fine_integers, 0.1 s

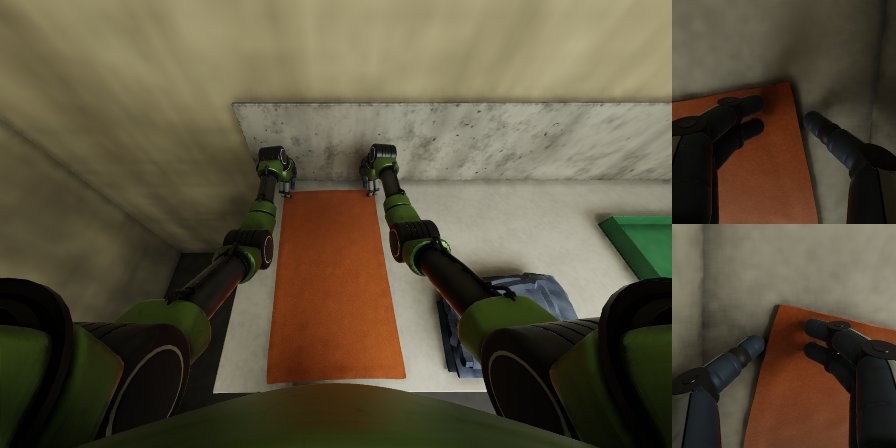R 760 -140 24, -8 -3 -100, -93 -35 8, 34, tips 0 -26 146, 12 25 146, -12 25 147. L 752 198 24, -8 2 -100, 97 -25 -8, 34, tips 0 26 146, 12 -25 147, -12 -25 146. Base. Head 0 57. Camera 106 0 772, 54 0 -84, 0 -100 0
76036,-13989,2392,25240,-17518,-701,3431,0,-2636,14592,1152,2526,14642,-1151,2484,14678,75155,19826,2374,-24332,-18847,711,3393,0,2611,14562,1151,-2508,14664,-1151,-2477,14637,0,0,0,-8,10011

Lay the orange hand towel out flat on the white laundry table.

75982,-14071,2075,25242,-17519,-697,3494,0,-2686,14579,1152,2536,14637,-1152,2577,14674,75140,19839,2070,-24331,-18845,716,3402,0,2615,14557,1151,-2500,14644,-1152,-2460,14650,12,-1,-1,20,10009
